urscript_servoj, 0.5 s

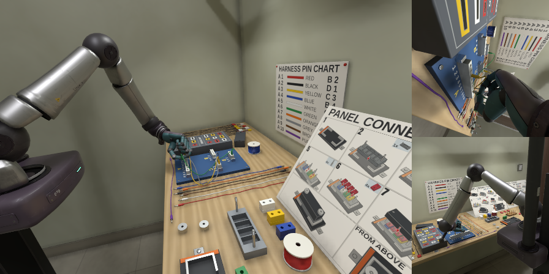R joints -40 58 15 92 -78 81 82, 472 208 62, 0 -83 -56, 100 0 0, 0, tips 18 37 106, 19 53 108, 6 45 63, -10 43 56, -22 42 51. Torso joints 663. Base. Camera 482 -495 405, 13 93 -35, 98 -18 -12
servoj([-0.6965, 1.0135, 0.2687, 1.6044, -1.3657, 1.4186, 1.4327])
rq_move(255)
set_thumb([0.018, 0.037, 0.106])
set_index([0.019, 0.053, 0.108])
set_middle([0.006, 0.045, 0.063])
set_ring([-0.010, 0.043, 0.056])
set_little([-0.022, 0.042, 0.051])
set_torso([0.663])
set_base([0.000, 0.000, 0.0000])

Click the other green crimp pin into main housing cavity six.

servoj([-0.6756, 1.0241, 0.2486, 1.5813, -1.3843, 1.3889, 1.4162])
set_thumb([0.019, 0.046, 0.102])
set_index([0.021, 0.045, 0.103])
set_middle([0.006, 0.044, 0.064])
set_ring([-0.010, 0.042, 0.057])
set_base([0.000, 0.000, 0.0002])
